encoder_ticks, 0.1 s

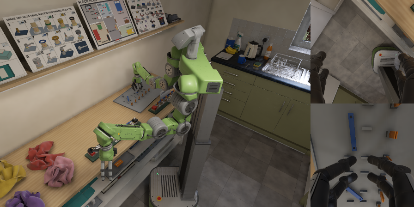R joints 58 22 29 47 137 124 -71, 362 -638 933, 0 1 -100, -86 50 1, 19, tips 18 -17 147, 18 18 146, -18 17 146, -18 -18 147. L joints 29 2 93 23 73 -163 134, 480 421 1147, 0 0 -100, 0 -100 0, 126, tips 18 74 147, 18 -74 147, -18 -74 147, -18 74 147. Torso joints 820. Base. Camera 311 1092 2068, -6 -80 -60, -100 4 5
2704,2302,2381,2588,3610,3456,1245,19,18,-17,147,18,18,146,-18,17,146,-18,-18,147,2383,2069,3109,2306,2879,197,3568,126,18,74,147,18,-74,147,-18,-74,147,-18,74,147,820,0,0,2048

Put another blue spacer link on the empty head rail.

2744,2441,2273,2488,3668,3345,1257,19,18,-17,146,18,18,146,-18,18,147,-18,-17,147,2383,2069,3109,2306,2879,197,3568,126,18,74,147,18,-74,147,-18,-74,147,-18,74,147,820,0,0,2048
